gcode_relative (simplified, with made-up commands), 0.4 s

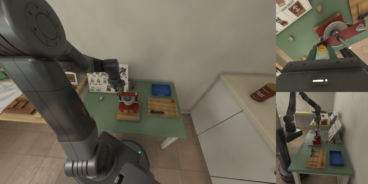R 209 -387 244, 0 0 -100, -100 -1 0, 37. Base. Head -61 50. Camera -133 -69 776, 31 -56 -77, -88 -48 0

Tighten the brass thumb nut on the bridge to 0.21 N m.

G91 G1 X0.3 Y0.4 Z0.3 A0.1 B0.0 C13.1 S0.0
